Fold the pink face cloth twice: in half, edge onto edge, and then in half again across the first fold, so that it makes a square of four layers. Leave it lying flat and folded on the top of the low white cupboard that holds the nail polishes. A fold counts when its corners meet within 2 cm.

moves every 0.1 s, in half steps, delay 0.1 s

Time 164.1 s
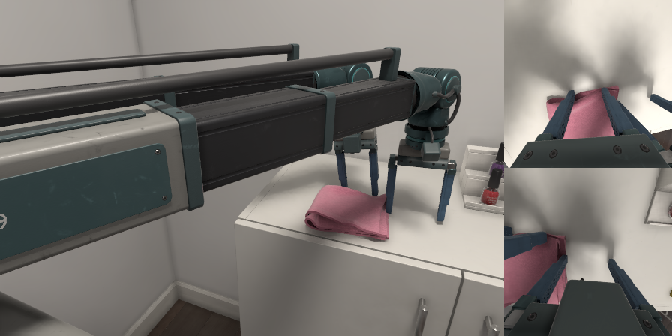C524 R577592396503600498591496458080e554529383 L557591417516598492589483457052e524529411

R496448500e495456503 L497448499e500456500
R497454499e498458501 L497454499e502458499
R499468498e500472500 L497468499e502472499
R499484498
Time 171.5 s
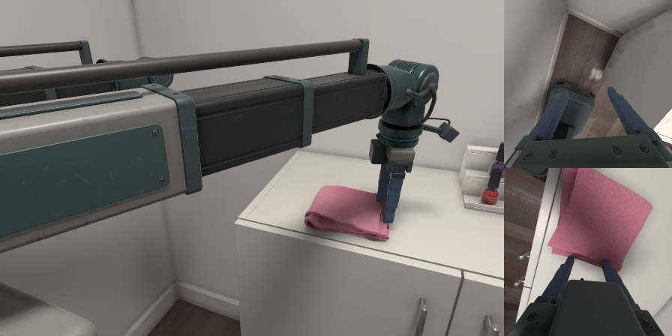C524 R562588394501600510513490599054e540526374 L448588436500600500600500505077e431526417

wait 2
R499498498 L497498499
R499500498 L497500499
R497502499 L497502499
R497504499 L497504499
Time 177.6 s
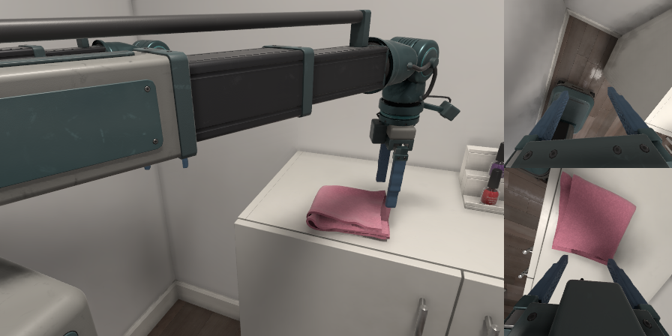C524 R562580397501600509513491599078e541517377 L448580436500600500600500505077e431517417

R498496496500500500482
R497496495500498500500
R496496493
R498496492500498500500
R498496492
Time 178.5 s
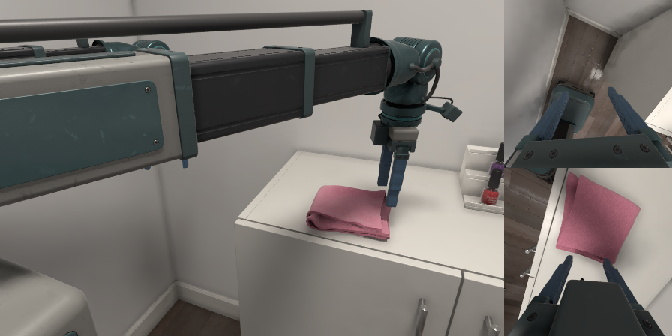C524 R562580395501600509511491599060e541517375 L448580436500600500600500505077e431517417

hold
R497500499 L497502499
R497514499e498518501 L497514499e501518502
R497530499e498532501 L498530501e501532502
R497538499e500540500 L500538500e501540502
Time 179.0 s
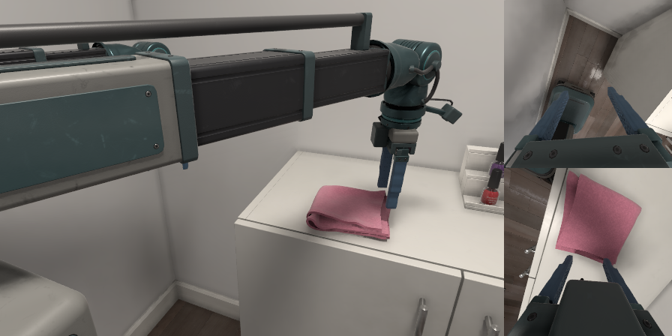C524 R562582395501600509511491599060e541519375 L448582436500600500600500505077e431519417

R499532498e500536500 L499534498e501536502
R499518498 L497518499
hold
hold
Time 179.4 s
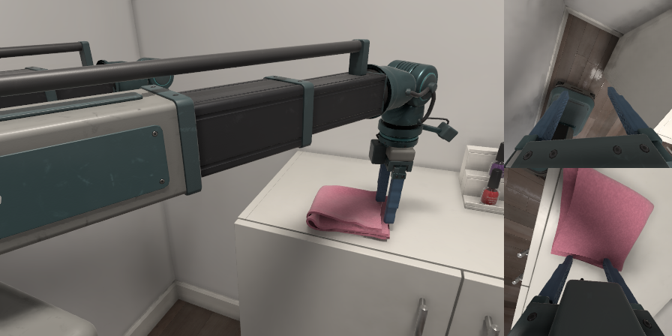C524 R562589395501600509511491599060e541526375 L448589436500600500600500505077e431526417

R498494501
L499496498
hold
hold
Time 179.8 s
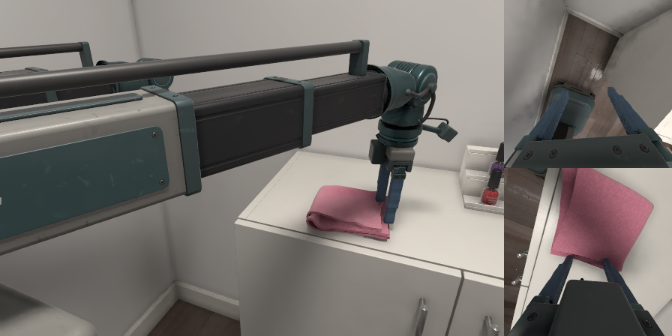C524 R562589395501600509511491599060e541526375 L448589436500600500600500505077e431526417

R499498498 L497500499
R499500498 L497502499
R497502499 L499504498
R497504499 L499504498
R497504499 L497504499
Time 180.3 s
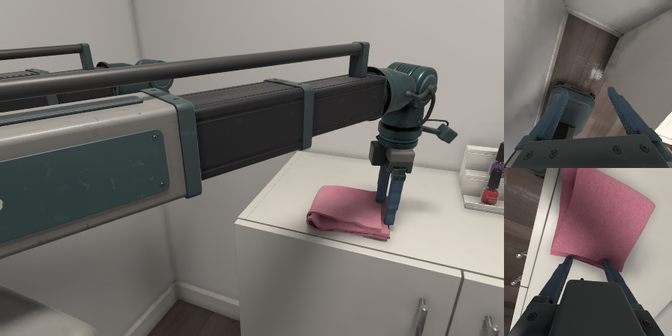C524 R562590395501600509511491599060e541527375 L448590436500600500600500505077e431527417

R499504498 L497504499
L498502501
R497500499 L500500500
R497498499
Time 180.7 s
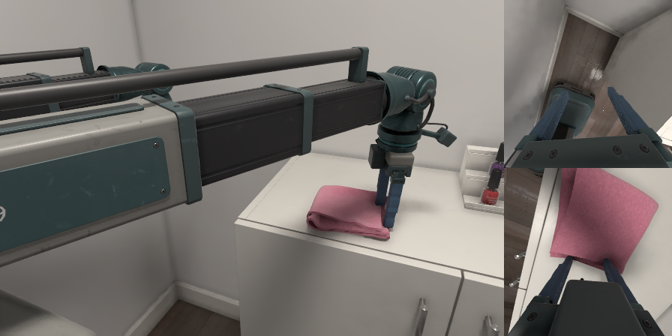C524 R562591395501600509511491599060e541528375 L448591436500600500600500505077e431528417

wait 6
R499496498500500500504
hold
hold
hold
hold
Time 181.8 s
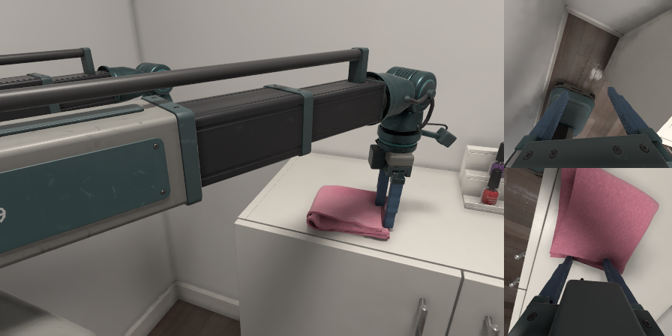C524 R562591395501600508511492599060e541529375 L448591436500600500600500505077e431529417

hold
R497496499500500500504
R498496501
R499496503502500499504
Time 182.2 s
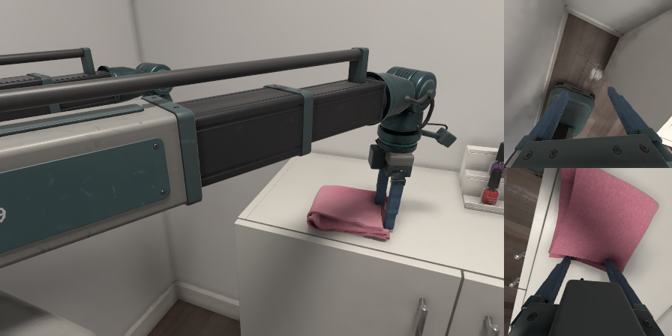C524 R562591395501600508511492599067e541529375 L448591436500600500600500505077e431529417

R499496503
R499496503
R498498505
hold
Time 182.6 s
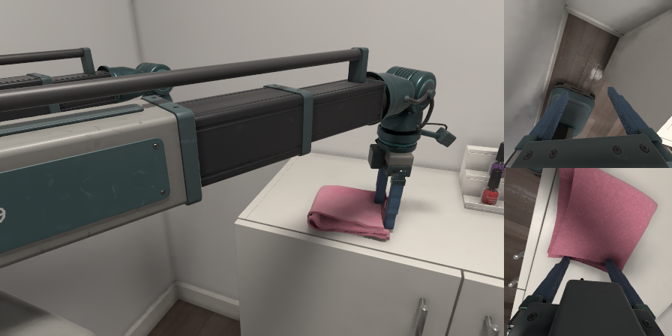C524 R562591396501600509511491599071e541529376 L448591436500600500600500505077e431529417

hold
R499496498500500500500
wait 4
R498496501502500499503
hold
R498496501500500500507
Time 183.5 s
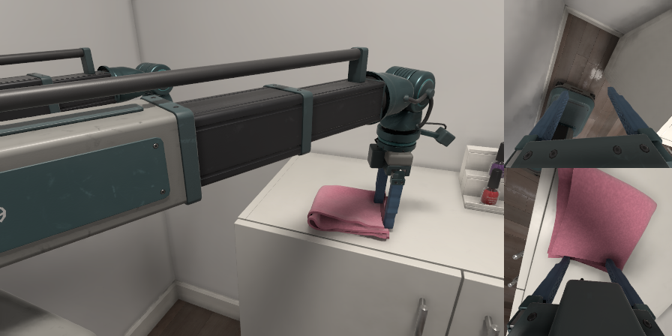C524 R562591396501600508511491599071e541529376 L448591436500600500600500505077e431529417

R499498503
R500496504499500498500
R500496504
R500496504
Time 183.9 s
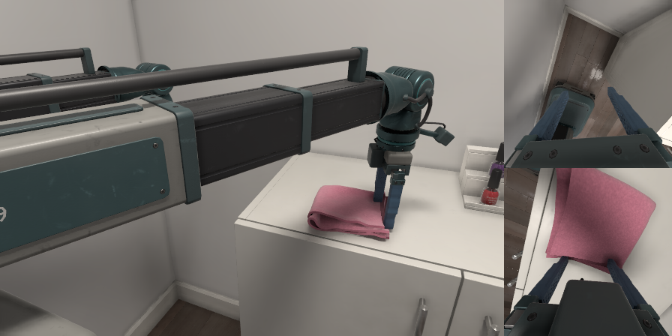C524 R562591397501600508511492599077e541529377 L448591436500600500600500505077e431529417

hold
hold
hold
R500492500 L497494499
R500480500e499484498 L497482499e500484500
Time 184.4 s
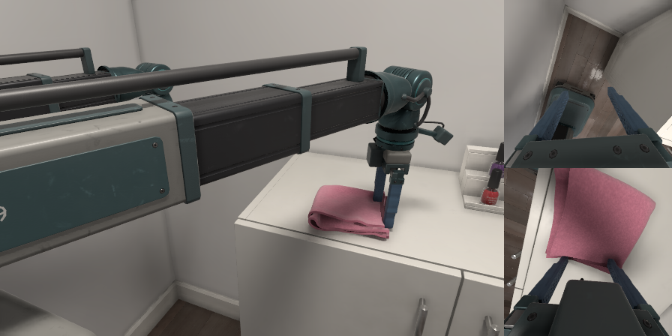C524 R562591397501600507511493599077e541529378 L448591436500600500600500505077e431529417

R499464498e499468498 L499464498e500468500
R499452498e499458498 L499454498e501458502
R497452499e499456498 L497454499e501456502
R497464499e500468500 L497464499e501468502
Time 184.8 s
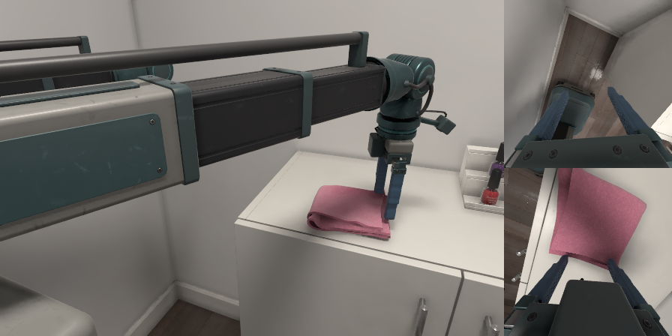C524 R562585398501600508511492599078e541522378 L448585436500600500600500505077e431522417

R497480499
L499494498
hold
R499496498
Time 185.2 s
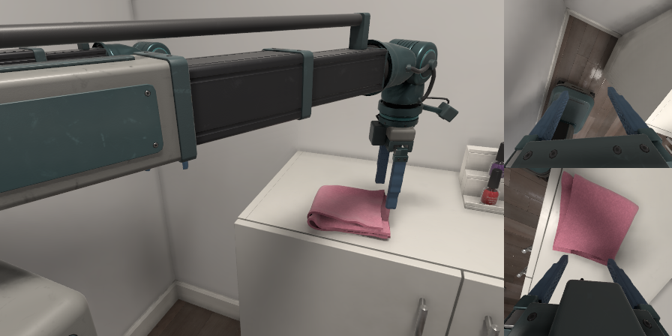C524 R562581398501600508511492599078e541518378 L448581436500600500600500505077e431518417

hold
R499496498500502500493
R497496499
R496496497500504500500
R495496498500508500500
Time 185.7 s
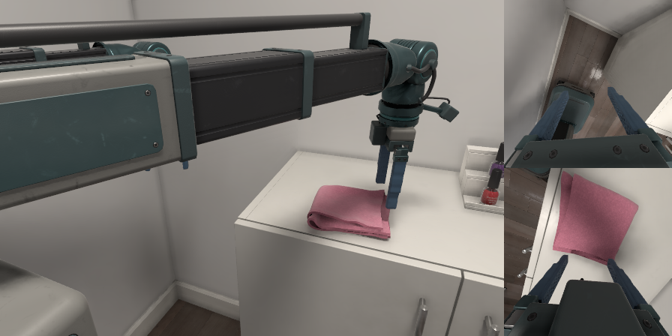C524 R562581397501600508512492599072e541518378 L448581436500600500600500505077e431518417

R492496497502510499500
R489496497502514499500
R487496493500518500500
R486496494500520500500
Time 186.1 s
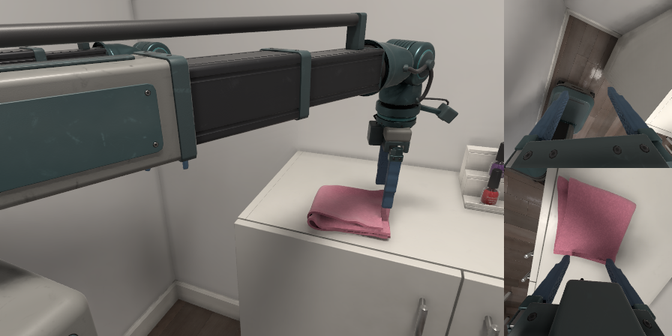C524 R561581397502600508520491598071e539518377 L448581436500600500600500505077e431518417

R485496492500524500500
R483496493499526498500
R483496493501528497500
R480496492502530499500
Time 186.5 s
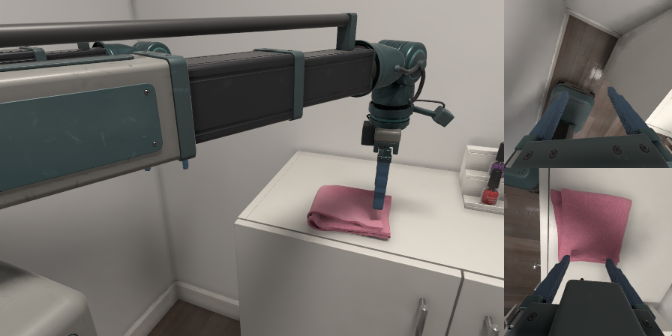C524 R558581396504600507537492593071e535518376 L448581436500600500600500505077e431518417

R479496490500532500500
R479496490500532500500
R479496490502534499500
R479496490502534499500
